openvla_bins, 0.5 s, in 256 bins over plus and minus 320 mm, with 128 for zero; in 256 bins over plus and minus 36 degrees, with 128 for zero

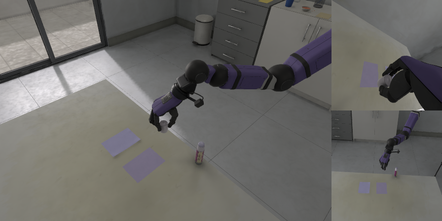R -7 56 827, 0 74 68, -97 16 -17, 25, tips 15 27 121, 24 66 123, 6 67 123, -8 29 64, -17 31 56. Base. Camera 771, 0 -74 -67

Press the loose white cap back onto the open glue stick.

128 128 128 128 128 128 27 128 128 128 128 128 128 128 128 128 128 128 128 128 128 128 89 142 154
